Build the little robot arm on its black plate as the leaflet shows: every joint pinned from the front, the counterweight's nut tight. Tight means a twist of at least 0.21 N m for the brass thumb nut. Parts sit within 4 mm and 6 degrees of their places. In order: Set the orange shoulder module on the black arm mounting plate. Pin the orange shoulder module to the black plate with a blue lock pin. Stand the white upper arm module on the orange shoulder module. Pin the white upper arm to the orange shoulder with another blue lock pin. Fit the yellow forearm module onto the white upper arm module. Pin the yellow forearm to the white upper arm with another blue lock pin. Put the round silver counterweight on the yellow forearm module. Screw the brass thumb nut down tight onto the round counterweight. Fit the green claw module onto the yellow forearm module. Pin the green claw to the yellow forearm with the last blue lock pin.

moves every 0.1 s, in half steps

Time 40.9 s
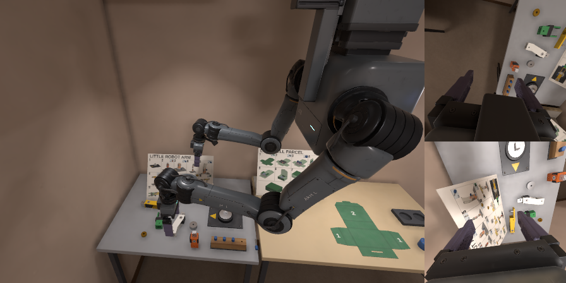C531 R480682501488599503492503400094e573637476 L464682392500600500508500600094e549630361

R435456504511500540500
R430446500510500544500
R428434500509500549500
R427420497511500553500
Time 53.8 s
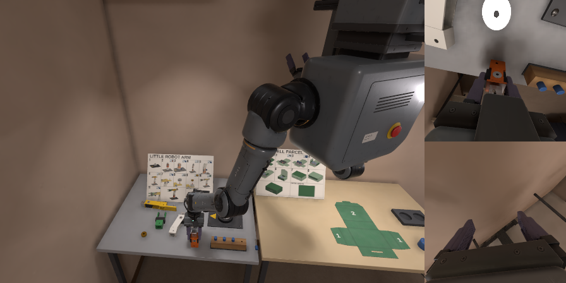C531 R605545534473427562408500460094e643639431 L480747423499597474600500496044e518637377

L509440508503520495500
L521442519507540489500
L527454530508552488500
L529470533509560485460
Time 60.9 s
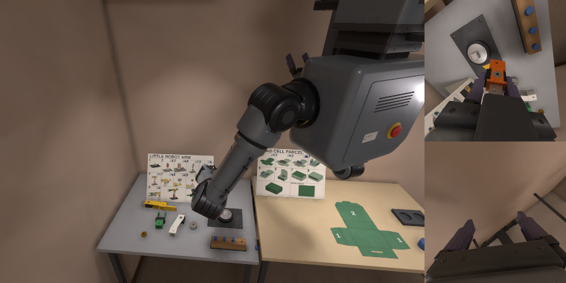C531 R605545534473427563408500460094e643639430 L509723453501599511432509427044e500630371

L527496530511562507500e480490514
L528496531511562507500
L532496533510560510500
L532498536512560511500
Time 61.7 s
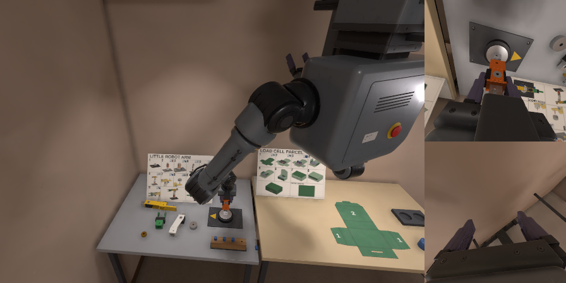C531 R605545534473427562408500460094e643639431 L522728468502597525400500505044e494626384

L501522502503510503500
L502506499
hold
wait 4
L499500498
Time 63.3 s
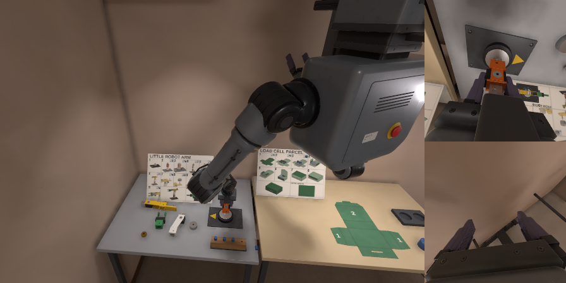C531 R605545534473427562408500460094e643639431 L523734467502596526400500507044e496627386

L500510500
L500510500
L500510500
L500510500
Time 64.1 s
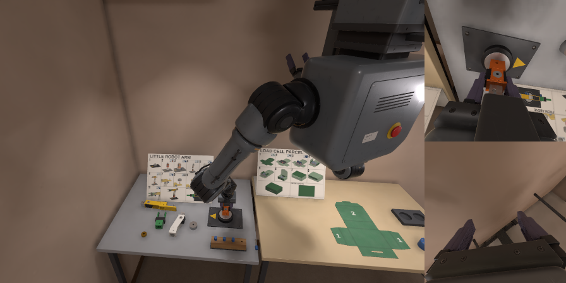C531 R605545534473427563408500460094e643639431 L523739467502596526400500507044e499628388

hold
L500500500500500500514
hold
L500500500
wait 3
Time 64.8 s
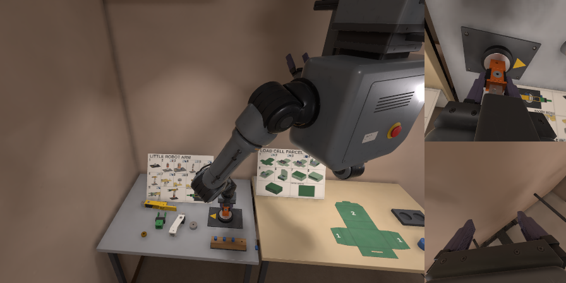C531 R605545534473427563408500460094e643639431 L523739467502596526400500507044e499628388

hold
hold
hold
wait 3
L499474493
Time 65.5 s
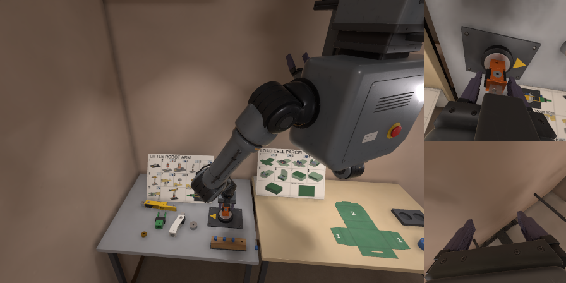C531 R605545534473427563408500460094e643639431 L523739467502596526400500507058e499628388

L499446486499500498516e474490462
L495424478499496498500
L503414472497488497500
L515418462494468492500
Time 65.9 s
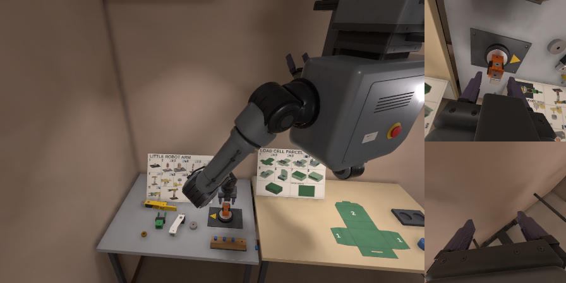C531 R605545534473427562408500460094e643639431 L523723462502597526400502503058e492625378

L528432452490448488500
L538458446487438487500
L547482447487436487500
L552498450488436489500e558528458
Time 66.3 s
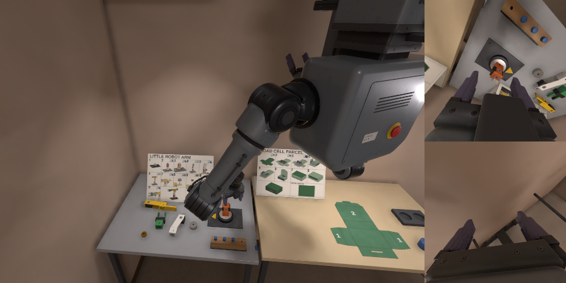C531 R605545534473427562408500460094e643639431 L530713451502598518409509460074e497628368

L551506451487436490500e567528459
L549510453488436492500e565522460
L549512455489436493500
L549512453488436494500
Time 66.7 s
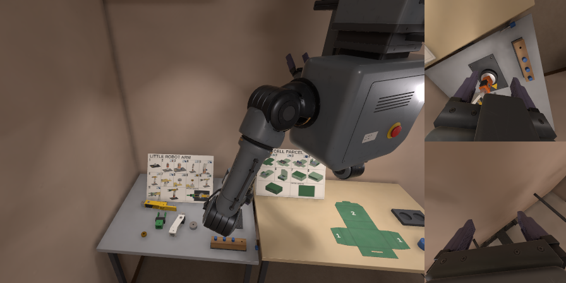C531 R605545534473427562408500460094e643639431 L541715440501599510441509420074e511633358

L551510451489436496500
L554508449489438499500
L555506447490446500500
L550500454494458499500
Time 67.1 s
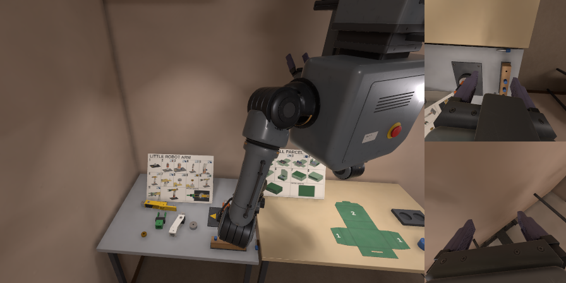C531 R605545534473427562408500460094e643639431 L553717429500600502484502401074e520633350

L537496463496472501500
L518498478497486500500
L506500495
hold
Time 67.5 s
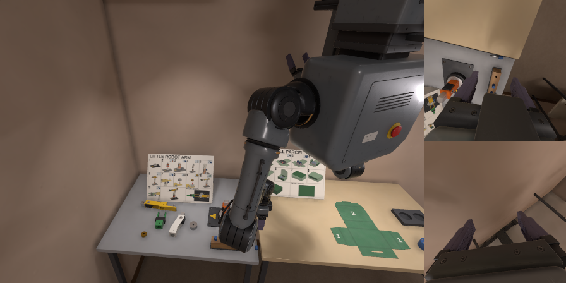C531 R605545534473427562408500460094e643639431 L558716424501600500497500400074e520632348

hold
R500504500 L500502500
R500514500e500514500 L500514500e504514499
R500528500e498530501 L500528500e506530498
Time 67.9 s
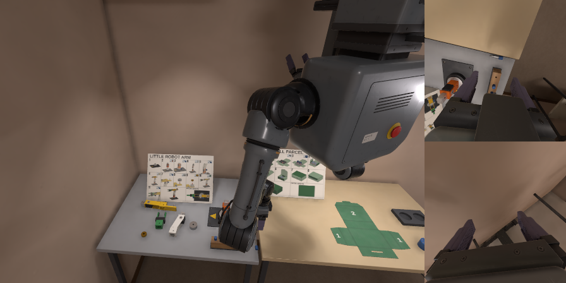C531 R605545534473427562408500460094e643640430 L558717424501600500497500400074e520634348

R500540500e500540500 L500540500e503540500
R500548500e503542495 L500548500e497542505
R500548500e503542495 L500548500e497542505
R500544500e500540497 L500544500e500542503
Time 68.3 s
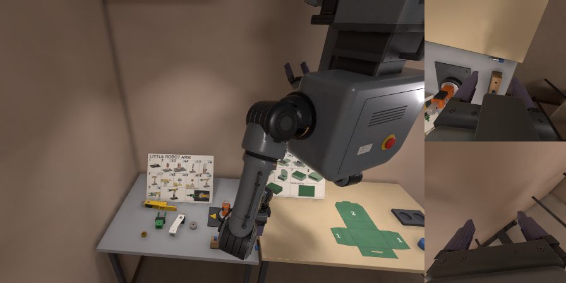C531 R605556534473427563408500460094e643649429 L558728424501600500497500400074e520643348

R500540500e500540500 L500542500e501540502
R500538500e500540500 L500538500e500540500
R500540500e500540500 L500538500e500540500
R500540500e500540500 L500540500e500540500
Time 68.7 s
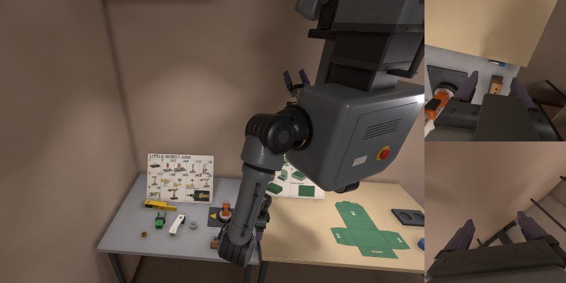C531 R605566534473427562408500460094e643658429 L558737424501600500497500400074e520652348

R500538500e500540500 L500540500e501540502
R500536500e500540503 L500536500e502540499
R500532500e498540507 L498532501e503540497
R500520500e496532508 L500520500e505532493
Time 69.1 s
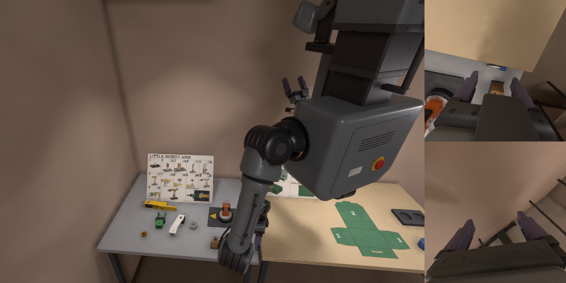C531 R605574534473427562408500460094e643667430 L558745424501600500497500400074e520661348

Le503516497
hold
hold
hold
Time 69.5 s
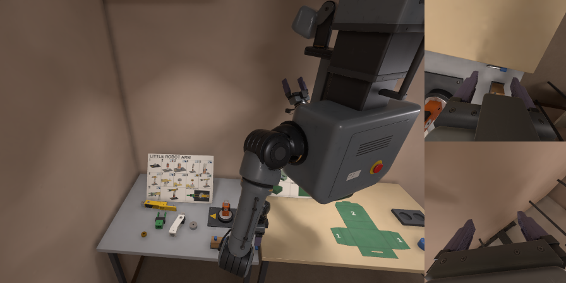C531 R605574534473427562408500460094e643669431 L558746424501600500497500400074e521663347

hold
R500502500 L500522497500498500500
L500544497
L499550498
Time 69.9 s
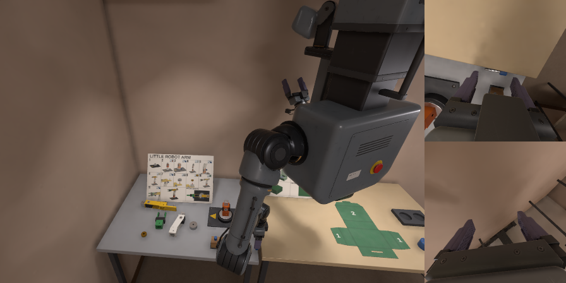C531 R605575534473427563408500460094e643669431 L558752423500600500498500400074e519663349

L499548498
L499540498
L500528500
L501512502501500502500
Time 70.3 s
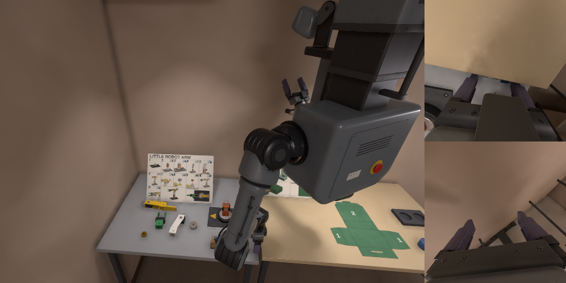C531 R605575534473427563408500460094e643669431 L558760423500600500498500400074e518664353

hold
L499500498
L499500498500500500479
L500500500
hold
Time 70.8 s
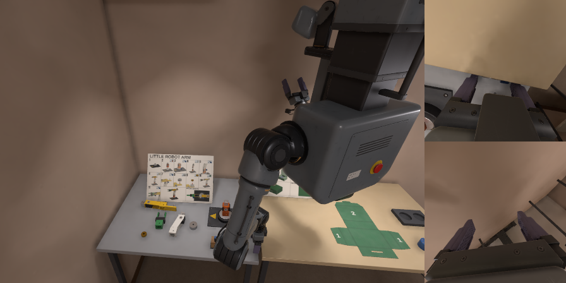C531 R605575534473427563408500460094e643669431 L558760423500600500498500400074e517664354

hold
hold
hold
hold
hold
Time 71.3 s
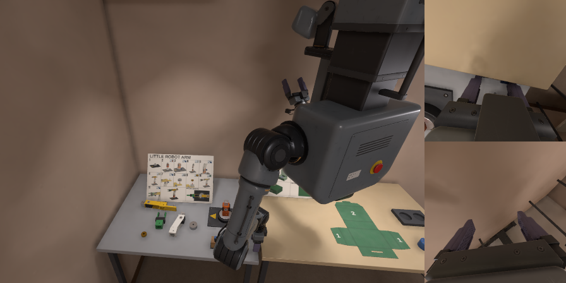C531 R605575534473427563408500460094e643669431 L558760423500600500498500400057e517664354

L495492504
L490484513
L483486537499504498500
L481492562499506498500
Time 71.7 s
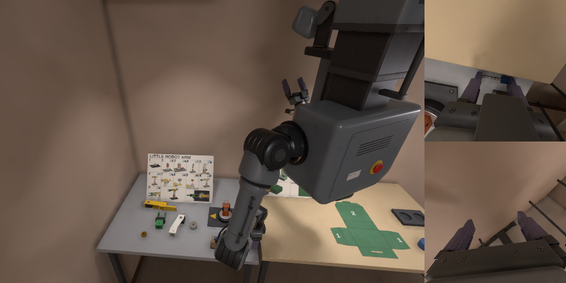C531 R605575534473427563408500460094e643669431 L556758427500600500497500400057e519665355

L478502572498506501500
L478508564
L483510539500504500500
L491512515
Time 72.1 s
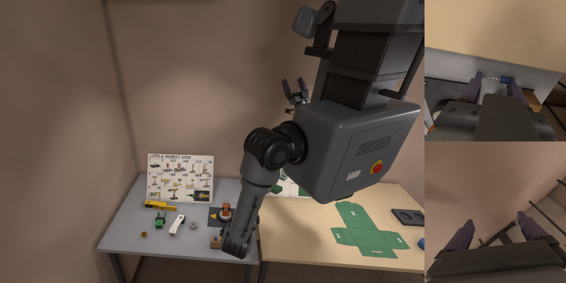C531 R605575534473427562408500460094e643669431 L552759440500600499493499400057e523668365

hold
L500504500500500500513
hold
hold
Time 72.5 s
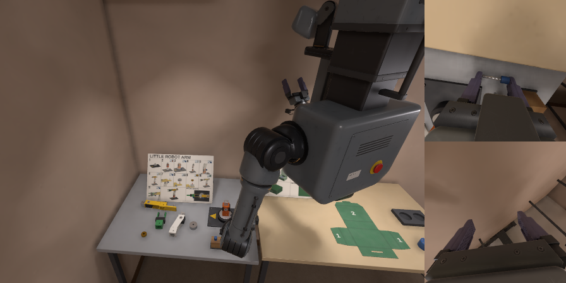C531 R605575534473427563408500460094e643669431 L551760441500600499492499400057e523668365

hold
hold
hold
hold
hold
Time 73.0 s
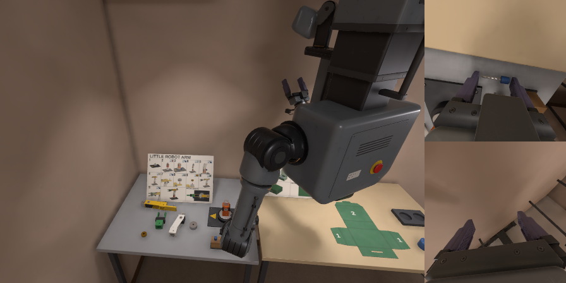C531 R605575534473427562408500460094e643669431 L551760441500600499492499400070e523668365

L500472500
L499446498503504500500
L501446494506526501500
L499454493508548501500
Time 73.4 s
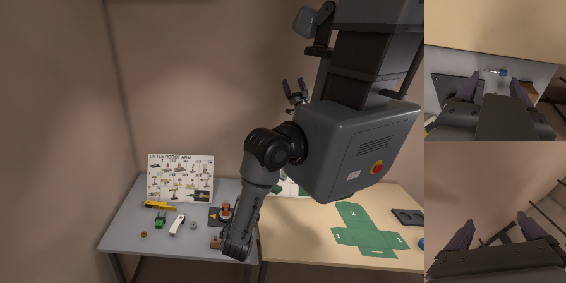C531 R605575534473427562408500460094e643669431 L551751440500600502484502401070e522667361

L501464492508560501500e462486485
L500474487510564502470e450482492
L503478485511566504500
L500480484512564506500
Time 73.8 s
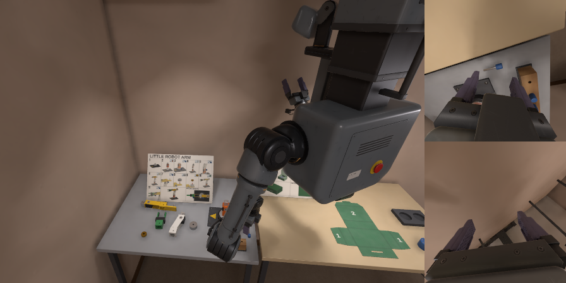C531 R605575534473427563408500460094e643669430 L552744437500600510439508421070e509663360

L500482484511564507500
L501484482511564507500
L502488480512564508500
L502490477512564511500e438462522
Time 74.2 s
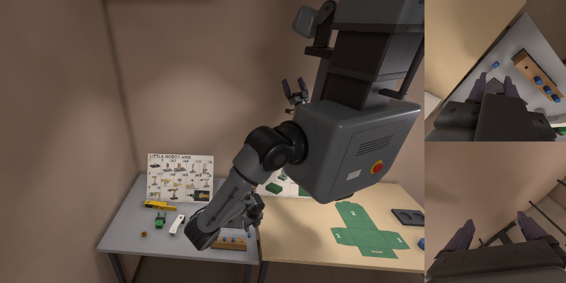C531 R605575534473427563408500460094e643669430 L552741433501598519408509461040e492655365

L504498476512564511500e448464522
L504508476512560511500
L500526490509544511500
L500536503505528506500
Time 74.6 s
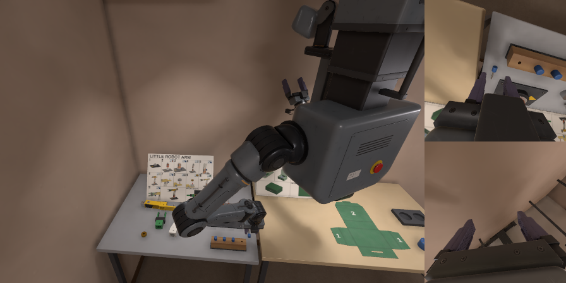C531 R605575534473427563408500460094e643669430 L552743429502597526400501503040e484649371

L502524506503514503500
L500508503
hold
hold
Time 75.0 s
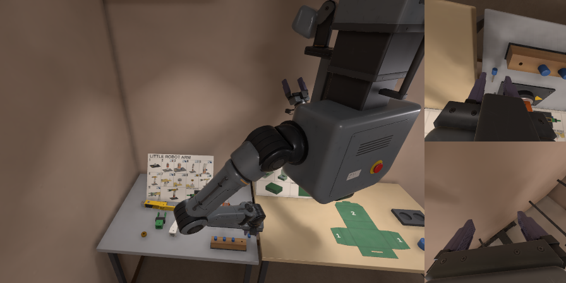C531 R605575534473427563408500460094e643669430 L552746430502596527400500509040e484649373

hold
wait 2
L502520506
L502538512499500498500
L503546513
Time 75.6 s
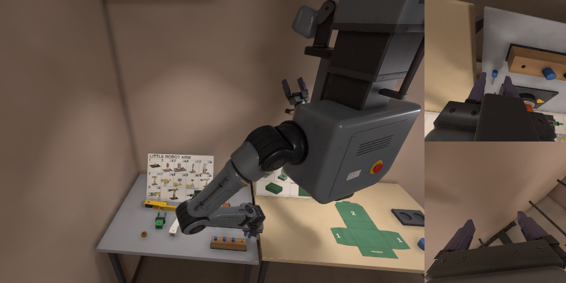C531 R605575534473427563408500460094e643669430 L552751431503596526400500509040e486651374

L502546512
L500538510
L501526507
L501512504
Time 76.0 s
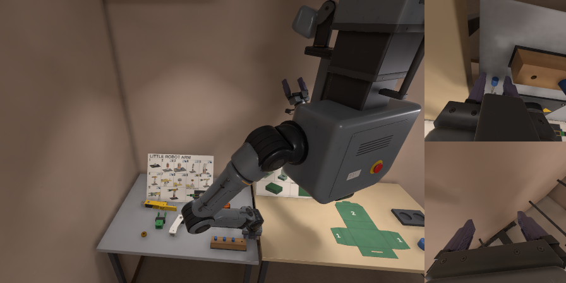C531 R605575534473427563408500460094e643669430 L553759434503596526400500509040e490654377

hold
hold
L497500500500500500460
hold
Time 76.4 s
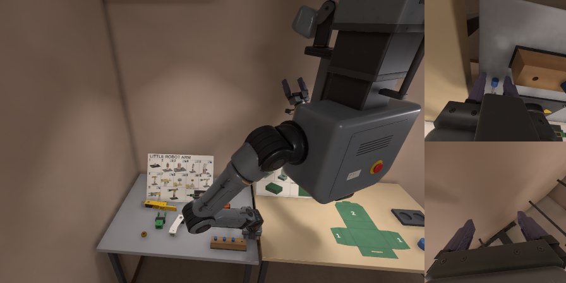C531 R605575534473427563408500460094e643669430 L553759434503596526400500509040e490654377

L500500500
hold
hold
hold
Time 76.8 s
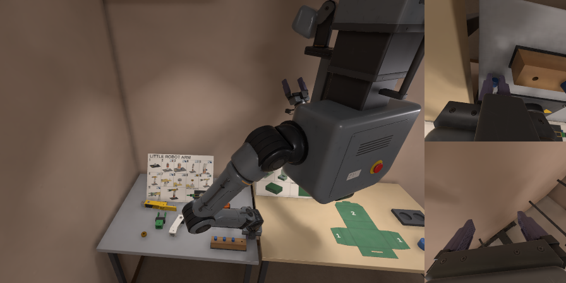C531 R605575534473427563408500460094e643669430 L553759434503596526400500509015e490654377

hold
hold
L500472500
L494446499
L464444503
